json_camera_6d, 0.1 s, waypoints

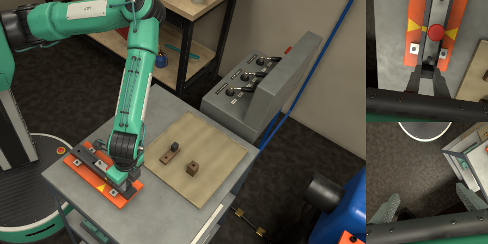R -597 74 799, -11 63 77, 88 -29 36, 110. L -175 190 1006, -11 62 78, 60 -58 55, 23. Camera 990, 11 -63 -77
{"right": {"position": [-0.597, 0.074, 0.799], "rotation": [-0.454, -0.723, 0.521, 0.884, -0.294, 0.363], "gripper": 0.110}, "left": {"position": [-0.175, 0.190, 1.006], "rotation": [-0.790, -0.527, 0.315, 0.604, -0.579, 0.547], "gripper": 0.023}}

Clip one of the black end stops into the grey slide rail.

{"right": {"position": [-0.597, 0.074, 0.799], "rotation": [-0.455, -0.722, 0.520, 0.884, -0.295, 0.364], "gripper": 0.110}, "left": {"position": [-0.177, 0.192, 1.008], "rotation": [-0.790, -0.525, 0.317, 0.603, -0.574, 0.554], "gripper": 0.000}}
